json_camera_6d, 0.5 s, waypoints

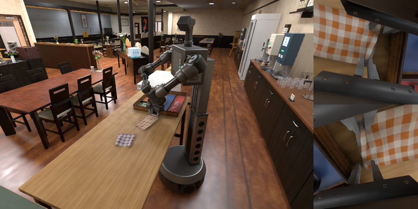R -61 90 1636, -3 90 43, -53 35 -77, 29. L 13 115 1580, -17 83 53, 52 -38 76, 11. Base. Camera 841, 0 -89 -45
{"right": {"position": [-0.061, 0.090, 1.636], "rotation": [0.846, 0.248, -0.472, -0.533, 0.351, -0.770], "gripper": 0.029}, "left": {"position": [0.013, 0.115, 1.580], "rotation": [-0.837, -0.404, 0.369, 0.520, -0.380, 0.765], "gripper": 0.011}, "base": [0.000, 0.000, 0.000]}

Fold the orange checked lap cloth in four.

{"right": {"position": [-0.061, 0.102, 1.642], "rotation": [0.846, 0.248, -0.472, -0.533, 0.350, -0.770], "gripper": 0.026}, "left": {"position": [0.012, 0.115, 1.580], "rotation": [-0.837, -0.404, 0.369, 0.521, -0.380, 0.764], "gripper": 0.006}, "base": [0.000, 0.000, 0.000]}
